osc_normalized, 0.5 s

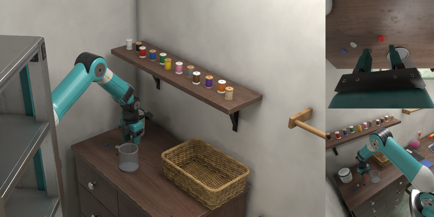R 669 -372 74, 0 1 -100, -57 -82 0, 46. Camera -990 -671 1159, 87 9 -48, 10 -100 0

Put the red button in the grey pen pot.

[0.001, -0.001, -0.034, 0.000, 0.000, 0.000, 0.03]
